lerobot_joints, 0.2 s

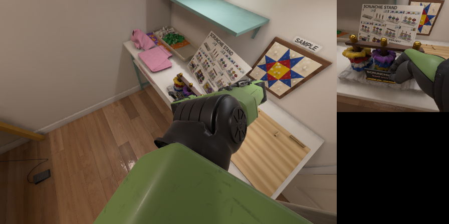R joints -46 59 133 -107 170, 217 -470 832, 39 -33 -86, -55 -83 7, 0, tips 15 40 123, 24 50 125, 6 53 125, -11 43 56. Torso joints 685. Base. Head -58 60. Camera 85 -57 1423, 26 -42 -87, -85 -53 0
{"j1.pos": -45.5, "j2.pos": 58.7, "j3.pos": 133.4, "j4.pos": -107.1, "j5.pos": 169.7, "grip.pos": 0, "thumb_x.pos": 15.1, "thumb_y.pos": 40.0, "thumb_z.pos": 123.5, "index_x.pos": 24.0, "index_y.pos": 50.4, "index_z.pos": 125.3, "middle_x.pos": 5.6, "middle_y.pos": 53.0, "middle_z.pos": 125.1, "ring_x.pos": -10.8, "ring_y.pos": 42.9, "ring_z.pos": 55.6, "t1.pos": 684.9, "forward.pos": 0.0, "left.pos": 0.0, "turn_left.pos": 0.0, "pan.pos": -58.0, "tilt.pos": 60.1}

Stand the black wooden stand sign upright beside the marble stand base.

{"j1.pos": -46.1, "j2.pos": 58.8, "j3.pos": 133.2, "j4.pos": -106.2, "j5.pos": 170.3, "grip.pos": 0, "thumb_x.pos": 15.2, "thumb_y.pos": 59.1, "thumb_z.pos": 115.5, "index_x.pos": 20.1, "index_y.pos": 38.3, "index_z.pos": 120.6, "middle_x.pos": 5.4, "middle_y.pos": 44.1, "middle_z.pos": 120.3, "ring_x.pos": -10.8, "ring_y.pos": 42.9, "ring_z.pos": 55.5, "t1.pos": 684.9, "forward.pos": 0.0, "left.pos": 0.0, "turn_left.pos": 0.0, "pan.pos": -58.0, "tilt.pos": 60.1}
